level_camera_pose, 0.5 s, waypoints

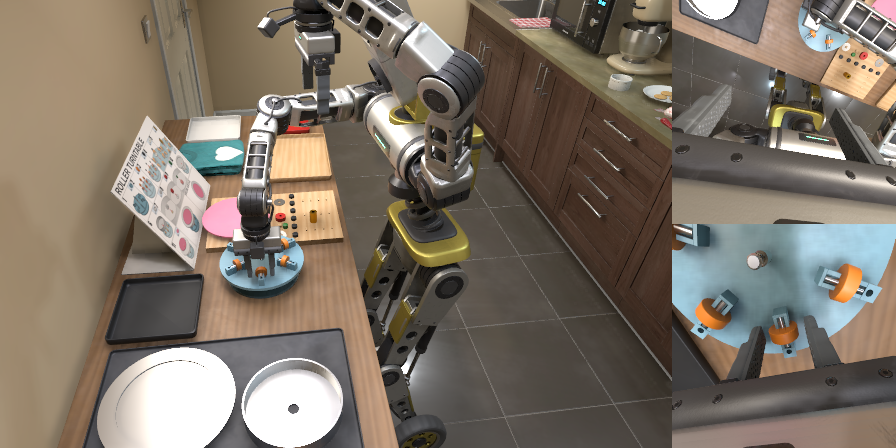R -186 849 928, 0 100 0, 99 0 11, 44. L -39 373 895, 0 100 0, -27 0 96, 110. Base. Camera 921, 0 60 80, 100 0 0
R454712482500600500599500511044 L490593474500600500473500596110 B500500500

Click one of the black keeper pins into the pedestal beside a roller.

R454706482500600500599500511038
